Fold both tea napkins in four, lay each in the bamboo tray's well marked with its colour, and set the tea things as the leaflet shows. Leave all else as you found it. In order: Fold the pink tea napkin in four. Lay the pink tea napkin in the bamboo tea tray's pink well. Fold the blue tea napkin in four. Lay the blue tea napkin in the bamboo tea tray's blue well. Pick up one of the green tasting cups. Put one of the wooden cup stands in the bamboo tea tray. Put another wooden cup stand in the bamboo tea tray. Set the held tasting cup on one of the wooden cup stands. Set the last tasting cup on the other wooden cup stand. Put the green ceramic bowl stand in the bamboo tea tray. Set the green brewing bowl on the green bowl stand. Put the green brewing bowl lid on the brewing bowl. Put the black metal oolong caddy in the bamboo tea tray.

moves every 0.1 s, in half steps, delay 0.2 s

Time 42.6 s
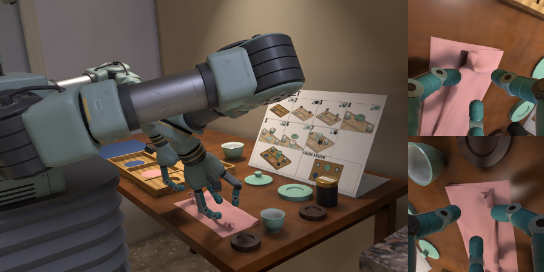C514 R504595454537590524408532524040t500472646i524514647m476514647e521512389 L483594496537590525513468594040t500528646i524486647m475486647e428522540

R500476498496500508500e495482488 L494476500496500508500
R500482498 L496484500
hold
hold
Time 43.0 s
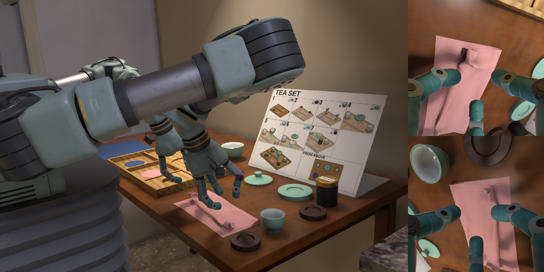C514 R505589453532592521406527523040t500472646i524514647m476514647e520507386 L481589496532592521515473595040t500528646i524486647m475486647e426519541

hold
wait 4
L496500498
hold
hold
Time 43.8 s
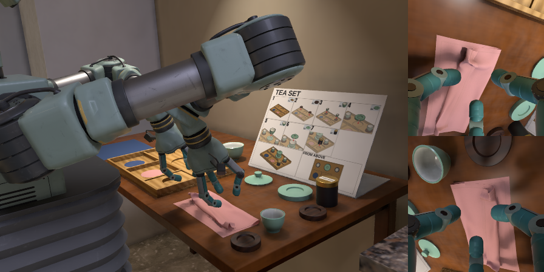C514 R505588453531593520406526523040t500472646i524514647m476514647e520507386 L481588496531593521515473595040t500528646i524486647m475486647e426519541

hold
R500498500498494504500t500503500i496498500m503498500 L502498504498506504500t500496500i497502500m504502500
R504498502494488508500t500503499i494497498m505497498 L506498508494512508500t500497499i495503498m506503498
R510498503489480513500t500512496i483490493m516490493 L509498515491520513500t500489496i485509493m516509493
